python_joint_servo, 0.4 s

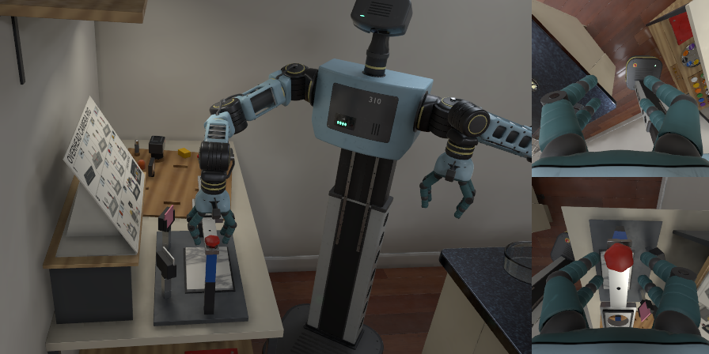R joints 73 24 -66 58 -112 96 -99, 602 -197 252, 0 0 -100, 63 -78 0, 52, tips 19 -34 131, 19 34 131, -19 34 131, -19 -34 131. L joints 82 79 -61 127 -78 108 -41, 361 301 400, 0 0 -100, 0 -100 0, 60, tips 19 38 131, 19 -38 131, -19 -37 131, -19 38 131. Torso joints 831. Base. Camera 1510 353 978, -81 -37 -46, -46 89 9
right.servo_j([1.275, 0.421, -1.152, 1.016, -1.958, 1.670, -1.727])
right.gripper.move(0.052)
right.move_thumb(0.019, -0.034, 0.131)
right.move_index(0.019, 0.034, 0.131)
right.move_middle(-0.019, 0.034, 0.131)
right.move_ring(-0.019, -0.034, 0.131)
left.servo_j([1.437, 1.377, -1.069, 2.210, -1.365, 1.878, -0.713])
left.gripper.move(0.060)
left.move_thumb(0.019, 0.038, 0.131)
left.move_index(0.019, -0.038, 0.131)
left.move_middle(-0.019, -0.037, 0.131)
left.move_ring(-0.019, 0.038, 0.131)
torso.move(0.831)
base.move(0.000, 0.000, 0.000)

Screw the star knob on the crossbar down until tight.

right.servo_j([1.328, 0.396, -1.222, 0.916, -1.906, 1.630, -2.540])
right.move_ring(-0.019, -0.034, 0.132)
left.move_thumb(0.019, 0.039, 0.131)
left.move_index(0.019, -0.037, 0.131)
left.move_middle(-0.019, -0.038, 0.131)
